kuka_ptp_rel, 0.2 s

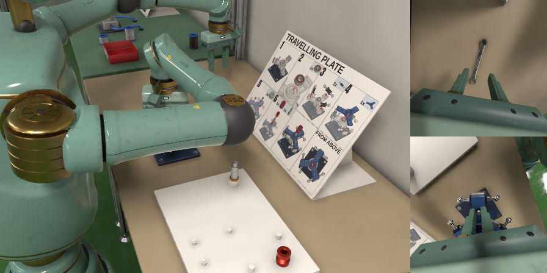R joints 94 7 -85 110 -135 118 174, 364 33 83, 1 0 -100, -93 37 -1, 12. L joints 111 29 -119 48 143 -96 141, 646 329 94, 0 -1 -100, -99 -13 0, 44. Torso joints 280. Base. Camera 107 -796 640, 33 76 -56, 92 -40 0

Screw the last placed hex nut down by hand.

R: PTP_REL {A1 -0.56, A2 0.06, A3 0.47, A4 0.10, A5 -0.78, A6 0.57, A7 -0.49}
R: GRIP(8.7)
L: PTP_REL {A1 -0.14, A2 -0.06, A3 0.02, A4 -0.18, A5 0.00, A6 0.03, A7 -0.11}
